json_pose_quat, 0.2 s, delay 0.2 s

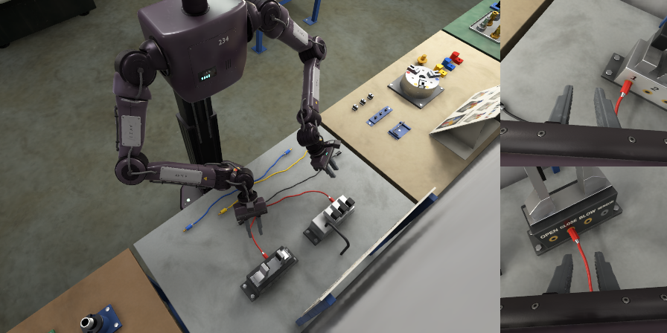R 536 -129 119, 62 -21 -75, -35 -94 -2, 29. L 515 278 121, 56 32 -76, 49 -87 -1, 28. Base. Camera 839 -374 1209, -42 31 -85, 58 81 0
{"right": {"position": [0.536, -0.129, 0.119], "rotation": [0.053, 0.921, -0.168, 0.348], "gripper": 0.029}, "left": {"position": [0.515, 0.278, 0.121], "rotation": [0.093, -0.908, -0.233, -0.334], "gripper": 0.028}, "base": [0.000, 0.000, 0.000]}

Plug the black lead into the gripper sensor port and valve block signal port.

{"right": {"position": [0.504, -0.123, 0.126], "rotation": [0.103, 0.891, -0.301, 0.324], "gripper": 0.056}, "left": {"position": [0.484, 0.317, 0.127], "rotation": [0.152, -0.858, -0.369, -0.324], "gripper": 0.059}}
